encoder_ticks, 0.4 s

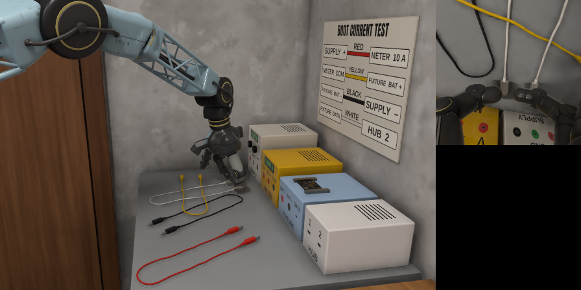R joints -8 64 18 56 -22 49 -60, 979 256 839, 23 5 -97, 5 100 6, 15, tips 0 -21 158, 30 123 159, 0 17 160, -30 123 159. Torso joints 465. Camera 390 -631 1261, 50 82 -28, 85 -52 0
1957,2777,2249,2685,1797,2603,1370,15,0,-21,158,30,123,159,0,17,160,-30,123,159,465

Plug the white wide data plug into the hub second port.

1956,2798,2242,2688,1790,2575,1368,16,0,-21,157,30,125,157,0,18,160,-30,125,157,465
